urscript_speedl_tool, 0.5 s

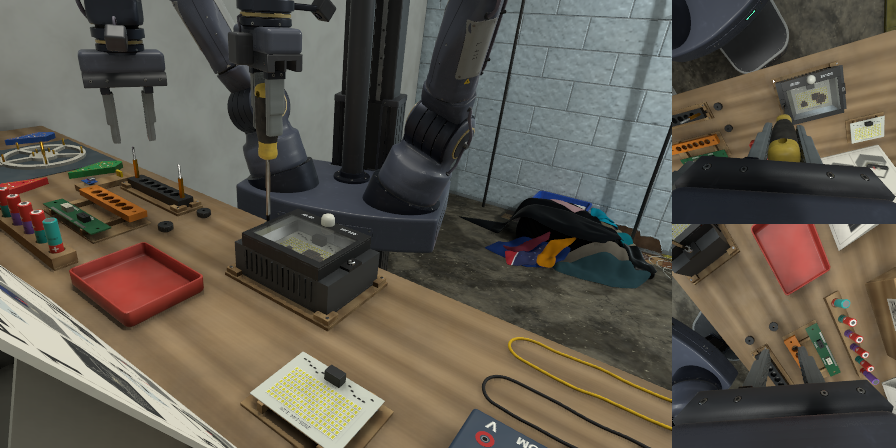R -306 190 691, 0 100 0, -89 1 -45, 39. L -86 145 609, 0 100 0, 53 0 -85, 33. Base. Camera 1163, 2 43 90, 100 -5 0

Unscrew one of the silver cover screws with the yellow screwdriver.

speedl(in_tool([0.000, 0.000, 0.000, 0.00, 0.00, 0.00]), a=5) # right
rq_move(164) # right
speedl(in_tool([-0.004, -0.001, 0.006, 0.01, 0.01, -2.10]), a=5) # left
rq_move(255) # left
set_base([0.000, 0.000, 0.000])
